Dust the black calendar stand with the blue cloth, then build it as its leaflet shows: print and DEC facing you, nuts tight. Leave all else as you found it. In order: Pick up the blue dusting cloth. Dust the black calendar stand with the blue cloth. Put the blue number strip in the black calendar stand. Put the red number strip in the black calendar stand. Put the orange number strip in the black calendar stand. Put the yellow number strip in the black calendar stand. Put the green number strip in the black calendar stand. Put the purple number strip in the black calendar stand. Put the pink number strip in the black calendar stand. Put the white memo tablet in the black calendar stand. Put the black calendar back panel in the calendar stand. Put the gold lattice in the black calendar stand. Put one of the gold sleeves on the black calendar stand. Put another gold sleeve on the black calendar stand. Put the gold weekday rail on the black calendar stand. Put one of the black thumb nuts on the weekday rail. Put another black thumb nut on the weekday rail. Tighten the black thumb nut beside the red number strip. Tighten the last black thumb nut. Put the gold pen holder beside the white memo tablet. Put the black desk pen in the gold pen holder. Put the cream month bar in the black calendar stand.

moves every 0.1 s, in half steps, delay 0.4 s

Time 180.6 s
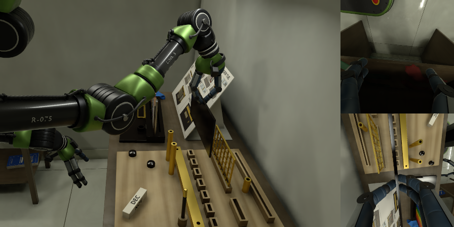C529 R530597461492600495401491487000t500491645i512508646m488508646e469578401 L430682467547588507485501599126t500572646i512429647m488429647e325609427

hold
hold
hold
hold
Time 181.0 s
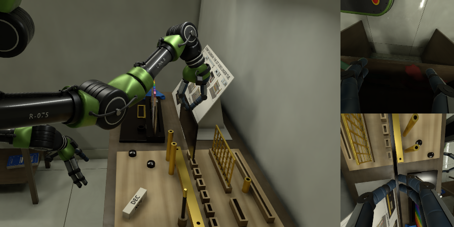C529 R523607470489599493401489489000t500491645i512508646m488508646e463578406 L430682467547588507485501599126t500572646i512429647m488429647e325609427

B500503500
B500513500
B500527500
B500541500
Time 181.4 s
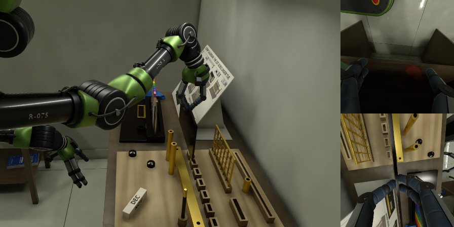C529 R522608471489599493401489489000t500491645i512508646m488508646e463578406 L430682467547588507485501599126t500572646i512429647m488429647e325609427

B500550500
B499555500
B499555500
B499551500
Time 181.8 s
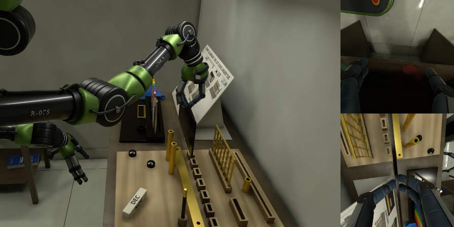C529 R522607476489599494401489489000t500491645i512508646m488508646e462578411 L429682473547588507485500599126t500572646i512429647m488429647e324609432

B500542500
B500531500
B500516500
hold
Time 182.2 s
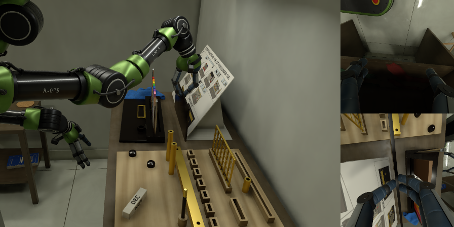C529 R518608501489599493401489489000t500491645i512508646m488508646e459578433 L425683497547588506485501599126t500572646i512429647m488429647e321609454

hold
hold
hold
hold
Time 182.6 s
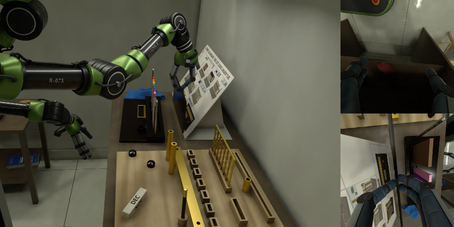C529 R516608511489599493401489489000t500491645i512508646m488508646e457579446 L423683508547588506485501599126t500572646i512429647m488429647e318609468

hold
hold
hold
hold
